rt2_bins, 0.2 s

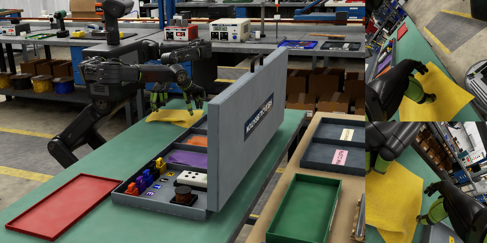R 468 -61 49, 17 5 -98, 0 100 5, 66, tips 15 6 125, 24 87 125, 6 87 125, -10 40 66, -21 39 60. L 293 -71 48, 3 0 -100, 0 100 0, 66, tips 15 -6 124, 24 -87 126, 7 -87 125, -10 -40 66, -21 -39 59. Base. Camera 1285 -1774 679, -43 84 -34, 90 44 -5

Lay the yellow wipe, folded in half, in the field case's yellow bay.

0 119 147 126 128 128 135 120 128 133 128 128 123 128 128 123 128 128 128 128 128 128 128 125 138 127 128 128 128 119 128 124 128 128 132 128 128 133 128 128 128 128 128 128 128 128 128 128
